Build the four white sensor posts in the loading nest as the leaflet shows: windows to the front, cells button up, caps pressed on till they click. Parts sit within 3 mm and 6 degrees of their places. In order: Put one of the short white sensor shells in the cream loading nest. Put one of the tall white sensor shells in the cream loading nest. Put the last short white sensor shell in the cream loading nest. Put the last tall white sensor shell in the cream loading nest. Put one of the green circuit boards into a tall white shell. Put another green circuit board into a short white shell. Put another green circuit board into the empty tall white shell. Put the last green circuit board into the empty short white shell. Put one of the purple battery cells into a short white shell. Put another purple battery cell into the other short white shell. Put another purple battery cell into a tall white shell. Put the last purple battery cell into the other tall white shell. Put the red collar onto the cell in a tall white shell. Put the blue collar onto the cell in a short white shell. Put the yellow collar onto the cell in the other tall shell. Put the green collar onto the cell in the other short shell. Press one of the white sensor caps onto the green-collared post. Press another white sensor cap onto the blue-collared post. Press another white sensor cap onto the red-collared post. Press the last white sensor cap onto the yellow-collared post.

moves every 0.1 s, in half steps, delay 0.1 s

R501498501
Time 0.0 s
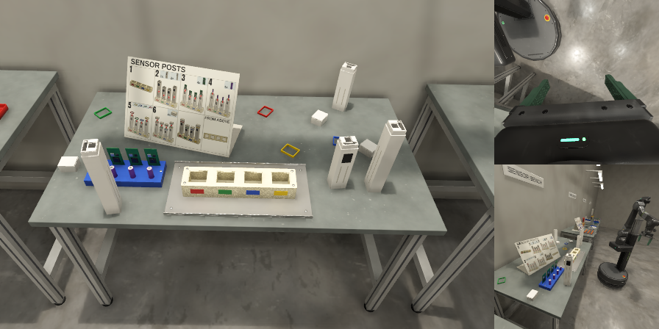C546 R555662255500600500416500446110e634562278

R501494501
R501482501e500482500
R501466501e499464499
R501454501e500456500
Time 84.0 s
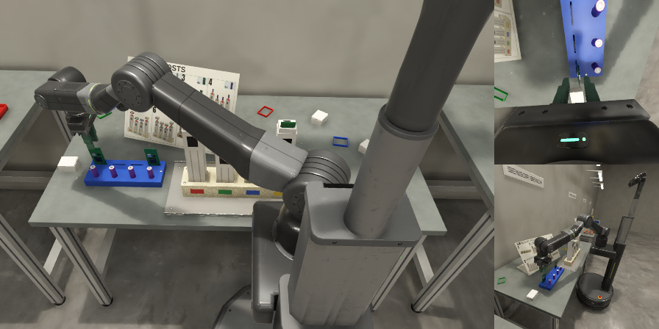C546 R376704464501600500500500400028e446610414

R501518499499500501472
R501512499
R501508499
R501504499
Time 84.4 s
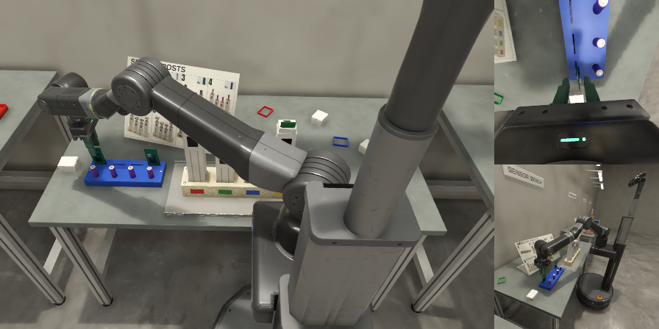C546 R376709464500600499500499400028e445613415

hold
hold
hold
hold
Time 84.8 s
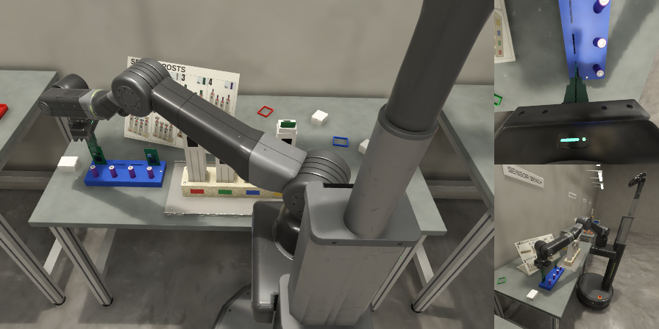C546 R376710464500600499500499400001e445614415

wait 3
R503496497
hold
hold
R503498497
hold
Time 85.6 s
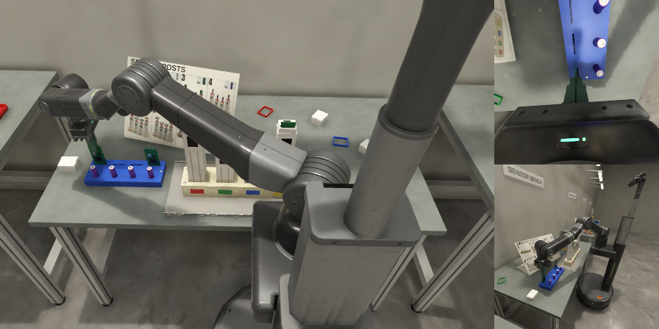C546 R376709464500600500500500400001e445613415

R503496497
R501482496500500500500
R503466494
R510452493
R521440493
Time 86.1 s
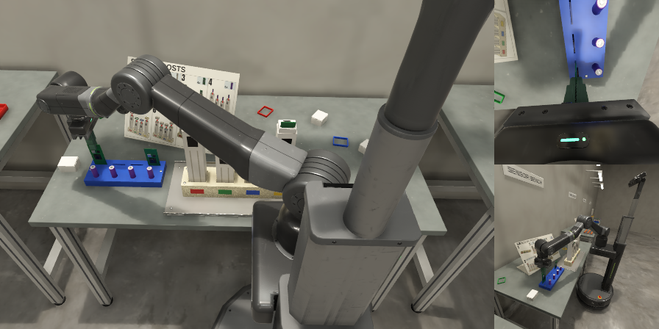C546 R376706464500600500500500400001e446611414

R546424487500500497500
R570410482500500494500
R586404480500500494500
R592406480498500493500
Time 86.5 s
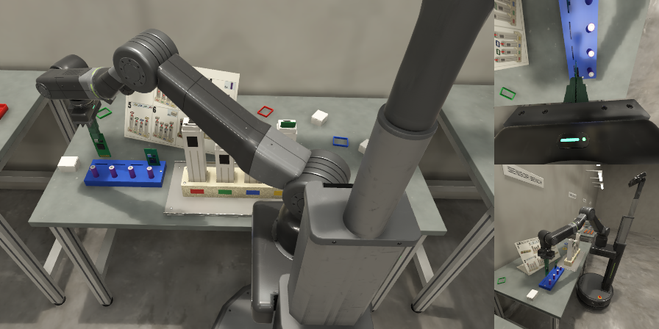C546 R385690461502600500500500400001e453593411

R593408476500500492500
R593408476500500492500
R593408473498500493500
R590408473498500493500
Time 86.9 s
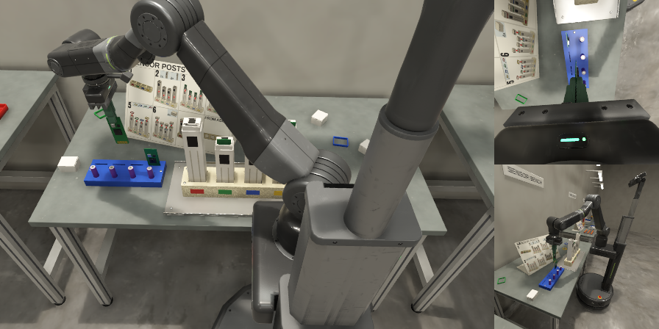C546 R405670456506600500500500400001e468570406

R589408475501500493500
R589410478501502493500
R592412475500502492500
R593414473498500493500
